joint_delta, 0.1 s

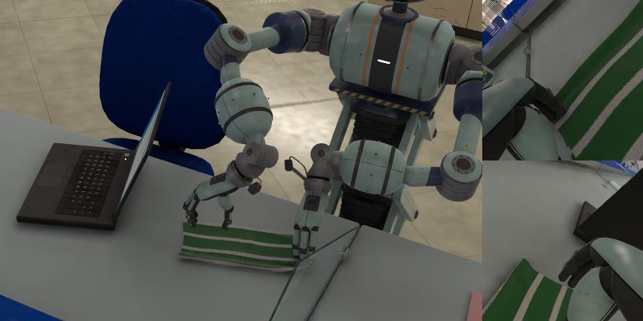R joints 103 20 -124 75 78 -86 127, 651 -225 62, 1 0 -100, 32 -95 0, 59, tips 15 9 124, 21 83 125, 4 83 125, -13 84 122. L joints 70 12 -84 94 32 -95 82, 568 -11 15, 0 12 -99, -99 -12 -2, 78, tips 15 -1 124, 22 -92 126, 4 -94 125, -13 -94 122. Torso joints 271. Camera 1994 401 1226, -77 -32 -55, -42 90 6

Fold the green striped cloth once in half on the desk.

R499499500497500500498499t500500500i500499500m500499500r500500500 L497499501489502502501507t500505500i500495500m499498500r500498500
